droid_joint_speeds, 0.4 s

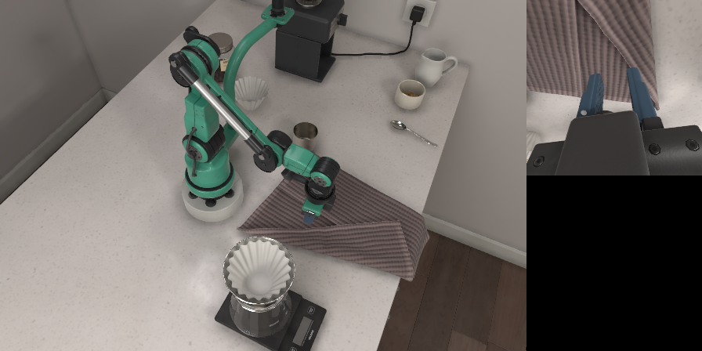R joints 3 3 130 6 96 -8, 245 7 98, -10 12 -99, 9 -99 -13, 24. Camera 366 -446 841, -27 53 -80, 89 46 0

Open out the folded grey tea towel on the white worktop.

[-0.44, 0.81, -0.20, -0.14, -0.14, -0.10, 0.69]
